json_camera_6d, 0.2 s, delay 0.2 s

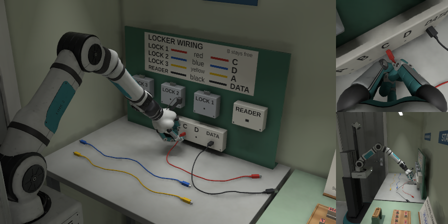R 47 87 1553, 58 52 62, -29 85 -44, 32, tips 0 19 122, -21 6 82, 16 21 147, -15 21 147, 11 13 101. Base. Camera 788, 1 -91 -41
{"arm": {"position": [0.047, 0.087, 1.553], "rotation": [0.759, -0.074, -0.647, -0.290, 0.852, -0.437], "gripper": 0.032, "thumb": [0.000, 0.019, 0.122], "index": [-0.021, 0.006, 0.082], "middle": [0.016, 0.021, 0.147], "ring": [-0.015, 0.021, 0.147], "little": [0.011, 0.013, 0.101]}, "base": [0.000, 0.000, 0.000]}

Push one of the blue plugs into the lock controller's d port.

{"arm": {"position": [0.018, 0.055, 1.512], "rotation": [0.759, -0.073, -0.647, -0.289, 0.852, -0.436], "gripper": 0.037, "thumb": [0.000, 0.027, 0.111], "index": [-0.020, 0.006, 0.092], "middle": [0.015, 0.021, 0.147], "ring": [-0.015, 0.021, 0.147], "little": [0.018, 0.009, 0.094]}, "base": [0.000, 0.000, 0.000]}
